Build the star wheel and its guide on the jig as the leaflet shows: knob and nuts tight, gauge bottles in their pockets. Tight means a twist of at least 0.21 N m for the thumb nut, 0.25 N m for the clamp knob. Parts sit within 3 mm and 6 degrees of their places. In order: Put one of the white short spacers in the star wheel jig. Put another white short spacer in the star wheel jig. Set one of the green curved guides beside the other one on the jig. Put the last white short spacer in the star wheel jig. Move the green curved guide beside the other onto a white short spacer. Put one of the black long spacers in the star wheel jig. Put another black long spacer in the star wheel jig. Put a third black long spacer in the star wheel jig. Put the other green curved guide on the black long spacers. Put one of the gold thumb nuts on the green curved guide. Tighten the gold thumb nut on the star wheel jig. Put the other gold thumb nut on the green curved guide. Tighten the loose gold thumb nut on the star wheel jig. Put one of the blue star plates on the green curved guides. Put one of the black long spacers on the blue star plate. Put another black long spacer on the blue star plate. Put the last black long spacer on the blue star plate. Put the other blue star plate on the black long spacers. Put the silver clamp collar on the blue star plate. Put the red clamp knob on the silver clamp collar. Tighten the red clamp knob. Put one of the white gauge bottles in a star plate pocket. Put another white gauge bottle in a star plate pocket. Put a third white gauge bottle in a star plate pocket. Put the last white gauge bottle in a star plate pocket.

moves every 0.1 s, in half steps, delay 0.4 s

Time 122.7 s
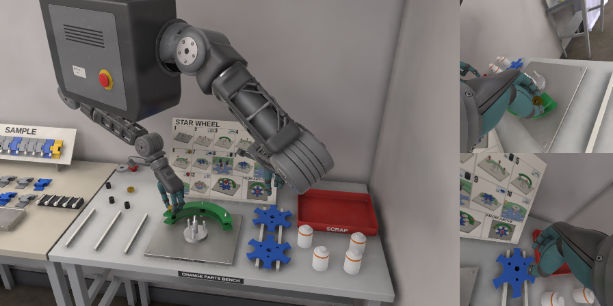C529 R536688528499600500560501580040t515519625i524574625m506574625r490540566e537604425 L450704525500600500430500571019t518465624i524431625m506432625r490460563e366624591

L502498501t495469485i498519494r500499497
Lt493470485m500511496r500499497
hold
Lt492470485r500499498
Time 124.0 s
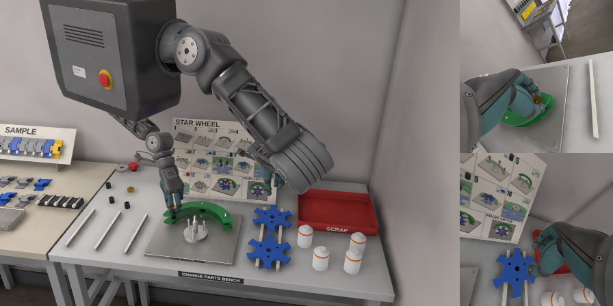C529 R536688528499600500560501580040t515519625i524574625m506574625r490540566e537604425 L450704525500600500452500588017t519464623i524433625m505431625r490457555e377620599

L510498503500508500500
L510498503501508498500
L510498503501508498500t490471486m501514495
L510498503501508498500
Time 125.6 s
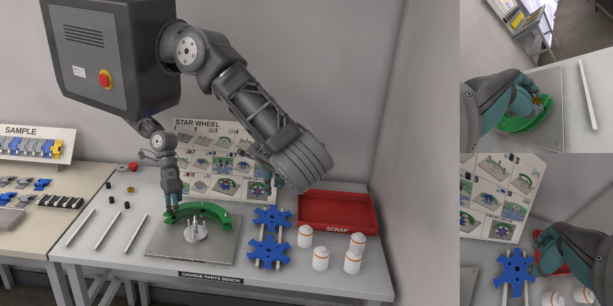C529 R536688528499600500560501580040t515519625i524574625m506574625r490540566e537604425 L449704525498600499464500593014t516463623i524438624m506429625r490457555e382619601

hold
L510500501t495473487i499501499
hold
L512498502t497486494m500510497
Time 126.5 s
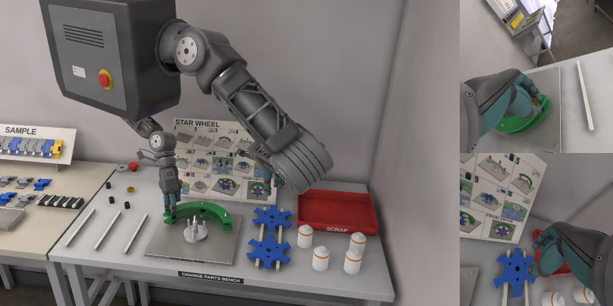C529 R536688528499600500560501580040t515519625i524574625m506574625r490540566e537604425 L448704525498600499464500593014t513463623i523441622m507428625r490457555e381619601

Li499486502m499500500r500502508
Lt501505501i499494501m499506500
Lt501500501i499501500r500500504
hold
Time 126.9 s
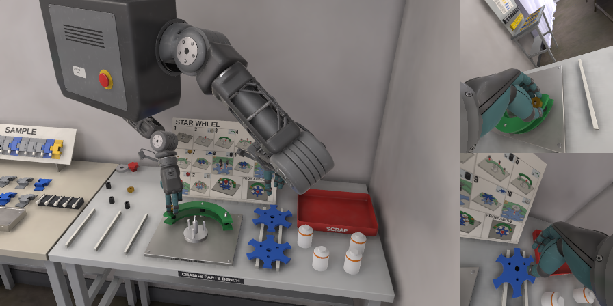C529 R536688528499600500560501580040t515519625i524574625m506574625r490540566e537604425 L450704525500600499465501594032t513473624i525432624m507421625r490458557e382619601

Lt501499500r500500502
hold
hold
L500496500
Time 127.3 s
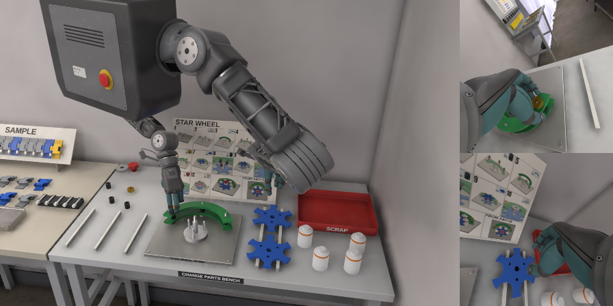C529 R536688528499600500560501580040t515519625i524574625m506574625r490540566e537604425 L450704525500600500465500594041t514481624i524424625m506425625r490459565e382619601

L500494500502496501500t500495500i500504500m500505500
L500496500502482501500
L498502499500468500500i500504500m500505500
L498504499500476500500t500496500i500504500m500505500
L500502500500490500500t500496500i500504500m500501500
Lt500496500i500504500
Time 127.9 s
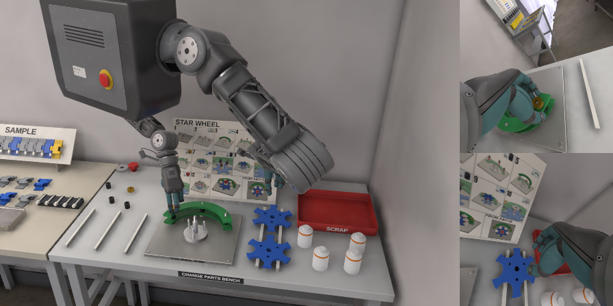C529 R536688528499600500560501580040t515519625i524574625m506574625r490540566e537604425 L450703525500600500464500593038t515479624i523426625m506427625r490460566e382619601

Lt500496500i500499500
Lt500496500
Lt500496500
Lt500496500
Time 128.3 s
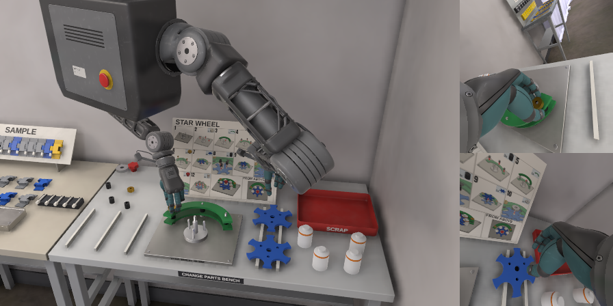C529 R536688528499600500560501580040t515519625i524574625m506574625r490540566e537604425 L450703525499600500450500587028t515474624i524431625m506431626r490460566e376621599

Lt500500499
L500500500500502500500t501488496i499507498m500508497r500500499
L501502502501514498500t503475490i498514496m500514494r500500497
L503502503501526498500t504467486i498518495m500518493
L505502504500532500500t504469486r500500497
L503502503500532500500r500500497
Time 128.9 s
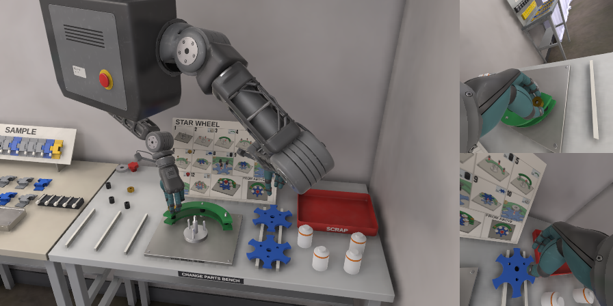C529 R536688528499600500560501580040t515519625i524574625m506574625r490540566e537604425 L450703525499600500450500587024t515469625i524430625m506430626r490460566e376621599

L501500502500520500500t501470486
Lt499470486m499515494r500500497
hold
Lt498471486r500499497
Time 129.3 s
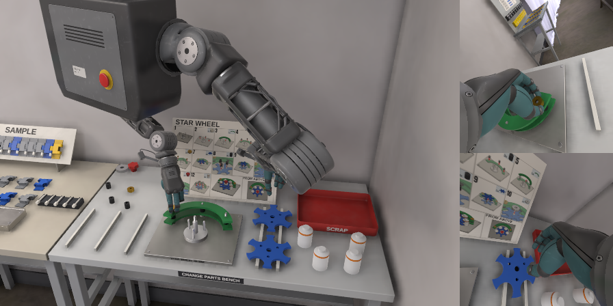C529 R536688528499600500560501580040t515519625i524574625m506574625r490540566e537604425 L451704525500600500464500593019t517466624i524432625m506433625r490459563e382619601

L500502500500502500500
L500502500500504500500
L500500500500506500500t497471487r500499498
L500502500500508500500
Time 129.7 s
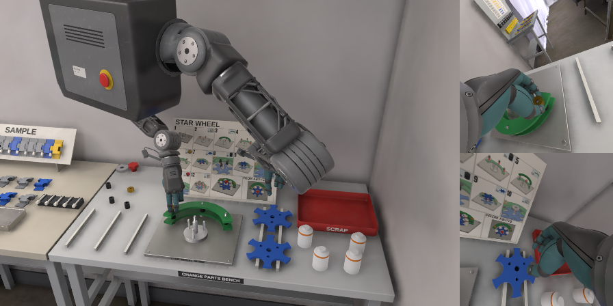C529 R536688528499600500560501580040t515519625i524574625m506574625r490540566e537604425 L451704525500600500472500596018t519465624i524431625m506433625r490459559e385618602

L500502500500508500500
L500500500500508500500
L500502500500506500500t496471486r500499500
L500502500500508500500
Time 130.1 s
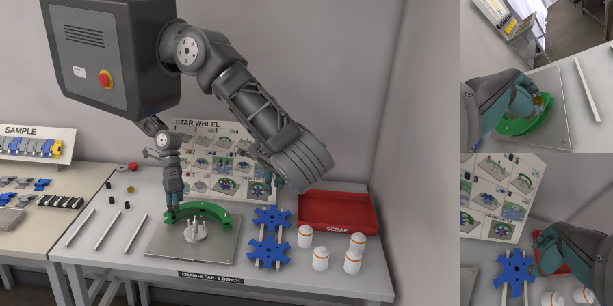C529 R536688528499600500560501580040t515519625i524574625m506574625r490540566e537604425 L451704525500600500475500597018t519465623i524431625m505433625r490458557e386618603

L500500500502508501500
L500502500502508501500t495471486i498518494
L500502500500508500500
hold
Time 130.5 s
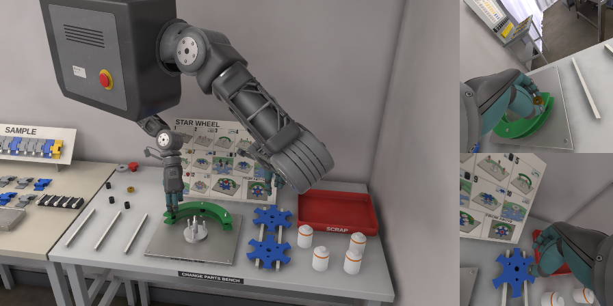C529 R536688528499600500560501580040t515519625i524574625m506574625r490540566e537604425 L451704525500600499479501598018t519465624i524431625m505433625r490457556e388618603

L499500502500504500500t494471486
L499500502500504500500
Lt493472486
L500500500500504500500
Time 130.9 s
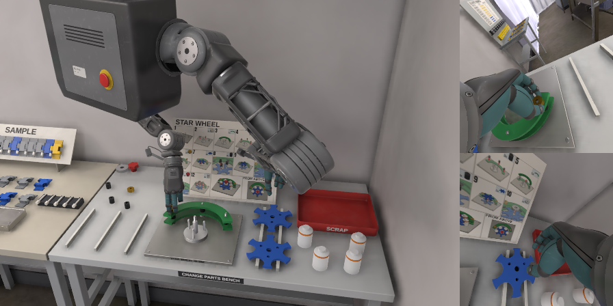C529 R536688528499600500560501580040t515519625i524574625m506574625r490540566e537604425 L451704525500600500485500599018t519465623i525431625m505434625r490457556e390617603

hold
L499500502500504500500
L499500502502504501500
L500500500502504501500t493472486
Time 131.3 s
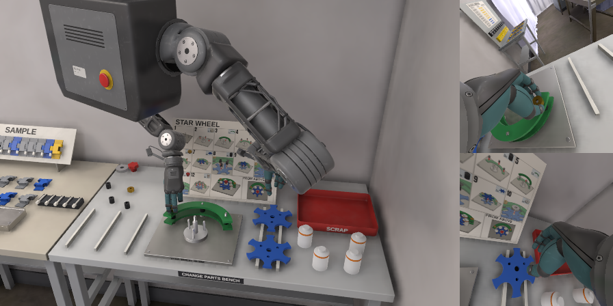C529 R536688528499600500560501580040t515519625i524574625m506574625r490540566e537604425 L451704525500600500486501599018t519465623i525431625m505434625r490457556e390617603

L500500500500504500500
L499500502500506500500
L500500500500500500500t492472487
hold
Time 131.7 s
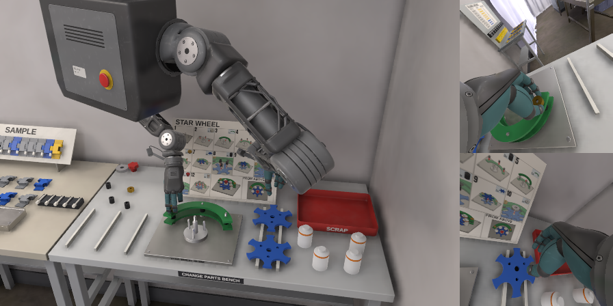C529 R536688528499600500560501580040t515519625i524574625m506574625r490540566e537604425 L451704525500600500487500599018t518465623i525431625m505434625r490457556e391617603

hold
hold
hold
Lt495472488i497517495m501513495
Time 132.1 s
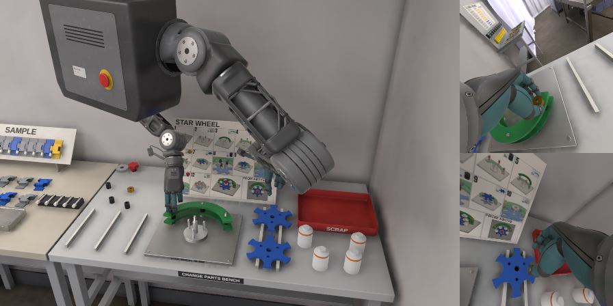C529 R536688528499600500560501580040t515519625i524574625m506574625r490540566e537604425 L451704525500600500488500599018t517465623i525431625m505434625r490457556e391617603

Lt496486495i499508498m501506498
Lt500501500i501500500m500499500
Lt500502500i500498500m500498500
Lt499504500i500496500m500496500
Lt498512500i499492500m500491500r500501503
Lt498513500i499492500m501490500r500502506
Lt499509500i499498500m501496500r500503507
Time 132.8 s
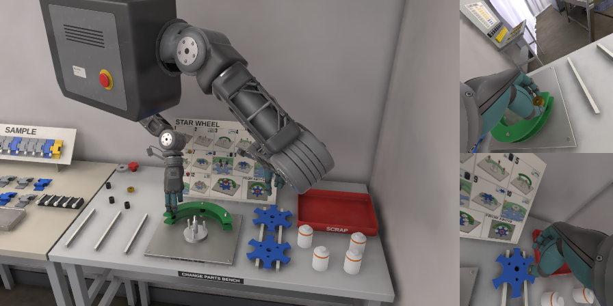C529 R536688528499600500560501580040t515519625i524574625m506574625r490540566e537604425 L451704525501600500488500599021t518467624i525430625m505433625r490457556e390617603

Lt499503500i500503500m501501500r500502506
Li500504500r500501504
hold
hold
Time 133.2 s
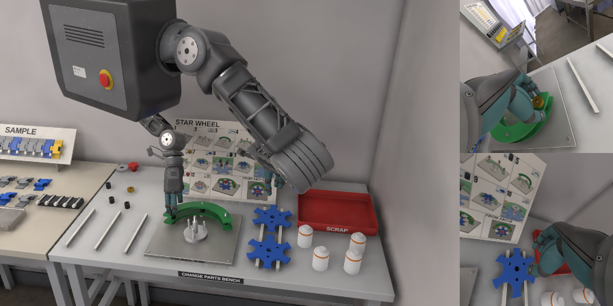C529 R536688528499600500560501580040t515519625i524574625m506574625r490540566e537604425 L451704525500600500488500599042t516479624i524422625m505423625r490459560e391617603

R504482499 L494478505500494500500r500500501
R511462499 L486462512500486500500
R525446501 L466466538500468500500
R535438500 L443482558500448500500
R544438501 L424492573500434500500
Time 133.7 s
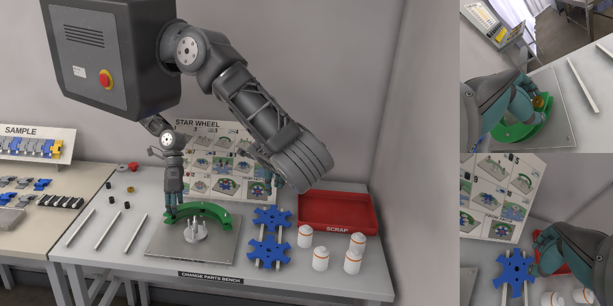C529 R536688528499600500560501580040t515519625i524574625m506574625r490540566e537604425 L451704525500600500488500599040t515481624i524426625m506425625r490460565e391617603

R546446499 L418496580500428500500
R540458499 L417500584500426500500
R529470500 L417504584500428500500
R515486500 L423508577500434500500
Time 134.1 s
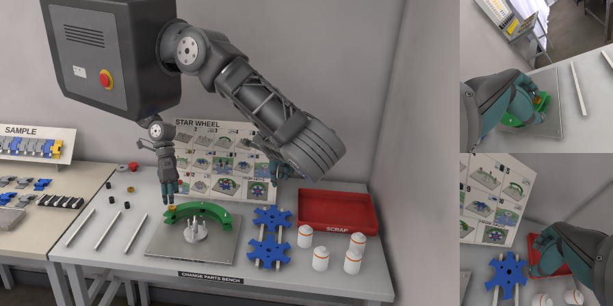C529 R541678528499600500560501580040t515519625i524574625m506574625r490540566e542595424 L444697533500600500466500594040t515481624i524426625m506425625r490460566e375612607

L429512571500438500500
R502500501 L438514561500446500500
L450516550500454500500
L460516542500460500500
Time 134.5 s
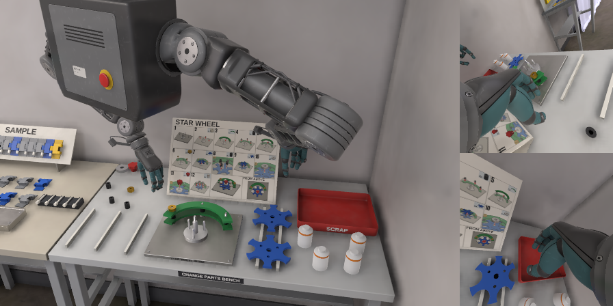C529 R549669527499600500560501580040t515519625i524574625m506574625r490540566e548584424 L427697550500600500423500564040t515481624i524426625m506425625r490460566e344600602

L461518540500462500500
L460524542502460501500
L460538542502456501500e470514441
L462548535500456500500e474526432
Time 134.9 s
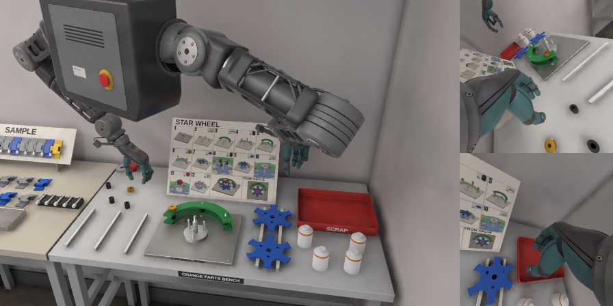C529 R550668527499600500560501580040t515519625i524574625m506574625r490540566e549583424 L413700565500600500403500525040t515481624i524426625m506425625r490460566e327590592

L476548524501464498500e483536432
L488538511502474501500
L497520503
hold
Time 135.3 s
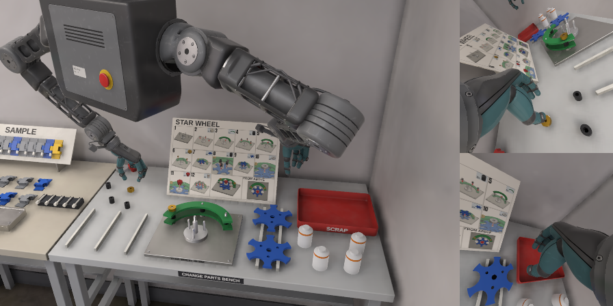C529 R550668527499600500560501580040t515519625i524574625m506574625r490540566e549583424 L405705573499600500400499500040t515481624i524426625m506425625r490460566e322590584

hold
hold
L504518499
L506534502501500498500t500496500i500505500m500504500
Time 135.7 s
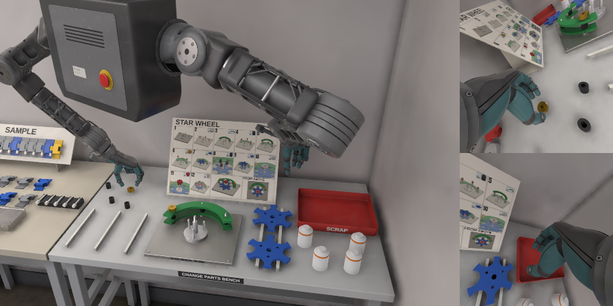C529 R550668527499600500560501580040t515519625i524574625m506574625r490540566e549583424 L402713576499600500402499480040t515481624i524426625m506425625r490460566e319596574

L506532500
L502520501t500496500i500505500m500504500
L499510502t500497500i500505500m500504500
Lt500497500i500505500m500504500
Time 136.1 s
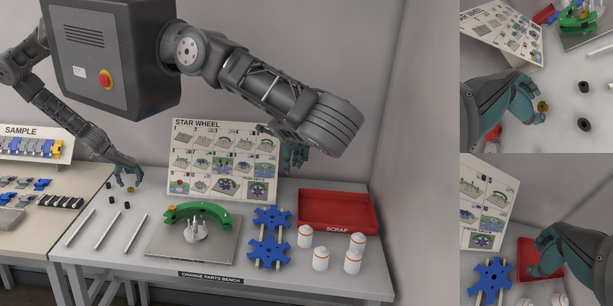C529 R550668527499600500560501580040t515519625i524574625m506574625r490540566e549583424 L402715576499600500402499480040t515480624i524426625m506425625r490460566e320599572

Lt500497500i500505500m500504500
Lt500497500i500505500m500504500
Lt500496500i500505500m500504500
Lt500501500i499500500m500504500
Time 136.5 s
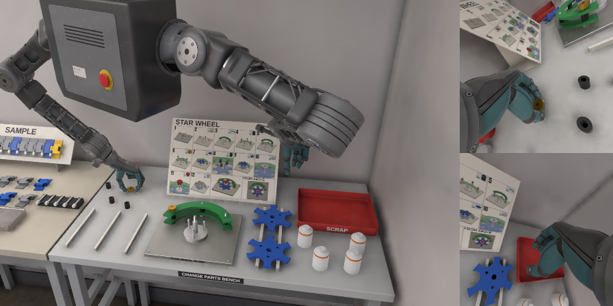C529 R550668527499600500560501580040t515519625i524574625m506574625r490540566e549583424 L402719576500600501402500480030t515476624i524432625m506430625r490460566e321602571

L500496500m500504500
L502476499t500496499i499503499m500500499
L510454495t501489498i500506499m500501499r500499498
L535444479r500500497
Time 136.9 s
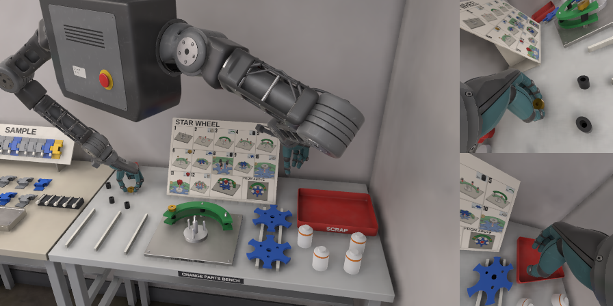C529 R550668527499600500560501580040t515519625i524574625m506574625r490540566e549583424 L402719576500600500402500480023t515474624i524437626m506435625r490460566e321602571

L566446459m500502499r500500497
L594454443i499506498r500500497
L607464434i499507498m500503499r500500497
L613472429r500500497
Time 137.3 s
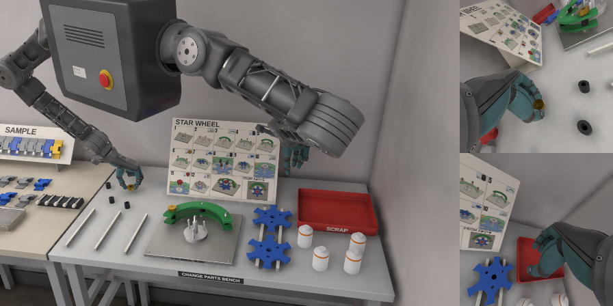C529 R550668527499600500560501580040t515519625i524574625m506574625r490540566e549583424 L403714576500600501402500481022t515474624i524437626m506436625r490460566e320598573

L615478430r500499497
L617480431r500499497e567586457
L615484430t502491498i498507498r500499497e578584455
L615488430t502490498r500499498e587580447
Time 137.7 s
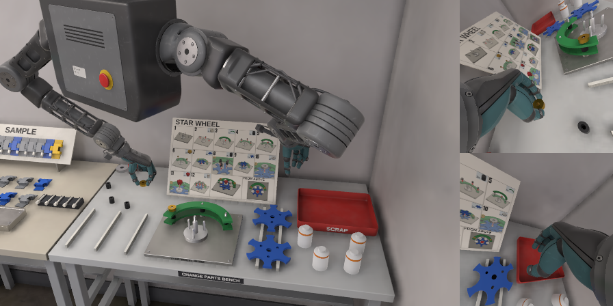C529 R550668527499600500560501580040t515519625i524574625m506574625r490540566e549583424 L421705565500600501402500480021t515473624i524438626m506437624r490460561e324604573

L615490430e592572442
L615490430t502489497m500503499r500499499e599564440
L615490430500498500500i499508497r500499499e606554440
L615492430
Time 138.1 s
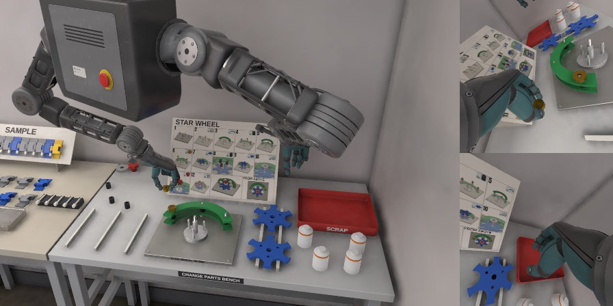C529 R550668527499600500560501580040t515519625i524574625m506574625r490540566e549584424 L448700548500600501402500480021t515473624i524438626m506437625r490458557e342627561

L612494431
L602496439
L587496447
L564500461
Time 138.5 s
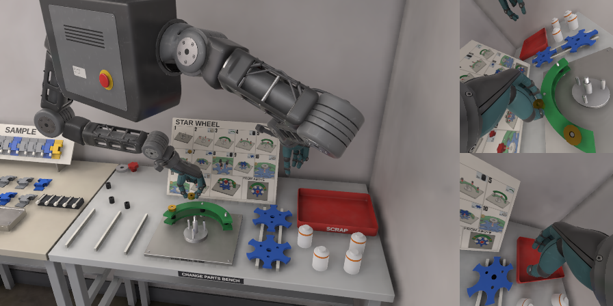C529 R550668527499600500560501580040t515519625i524574625m506574625r490540566e549584424 L469699534500600501402500480021t515473624i524438626m506437625r490457556e359636551

L542504473
L520504487
hold
hold
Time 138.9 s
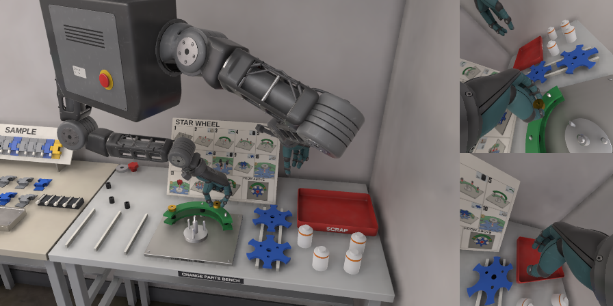C529 R550668527499600500560501580040t515519625i524574625m506574625r490540566e549583424 L491698521499600501402500479021t515473624i524438625m506437625r490457556e380641539

hold
hold
L498506501494500498500
L498510501489500495500
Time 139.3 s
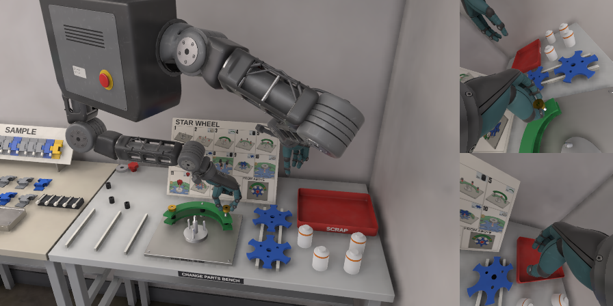C529 R550668527499600500560501580040t515519625i524574625m506574625r490540566e549583424 L497699517500600500402500479021t515473624i524438625m506437625r490457556e386641536

L499512504490500493500
L499510502
L499512502
L500512500
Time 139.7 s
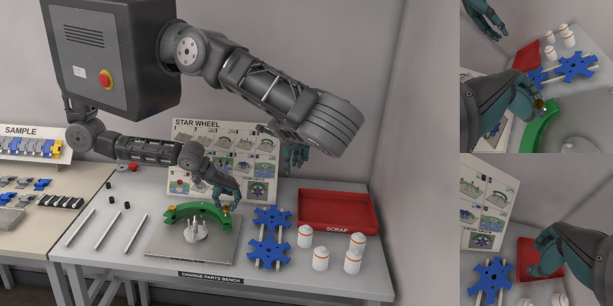C529 R550668527499600500560501580040t515519625i524574625m506574625r490540566e549583424 L497699517500600499402500479021t515473624i524438625m506437625r490457556e385641537

R500500500 L500512500
L499508502
L499498502
hold
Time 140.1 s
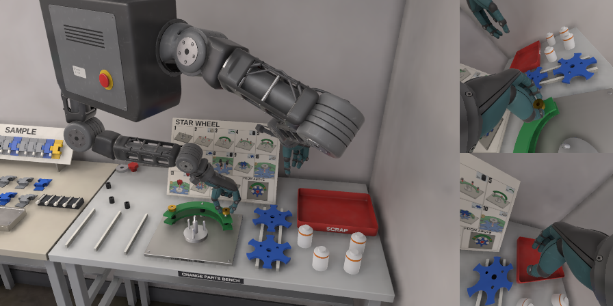C529 R550668527499600500560501580040t515519625i524574625m506574625r490540566e549583424 L496702517503600494402502479021t515473624i524438625m506437624r490457556e384641538

hold
hold
hold
hold
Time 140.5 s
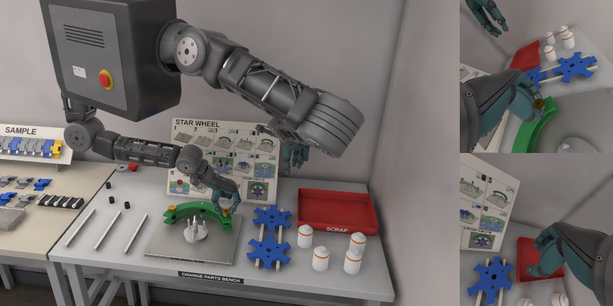C529 R550668527499600500560501580040t515519625i524574625m506574625r490540566e549583424 L496702517503600494402502479021t515474624i524438625m506438624r490457556e384641538

L500500500502542499500
L500502500503584497500t502489498m500501500
L499500502504598495500t501496500i499503500m500501500
L498502499501596496500t499501500i500499500m500499500
L498502501501578498500t499503500i500498500m500497500
L497502503501540498500t499505500i500496500m500495500
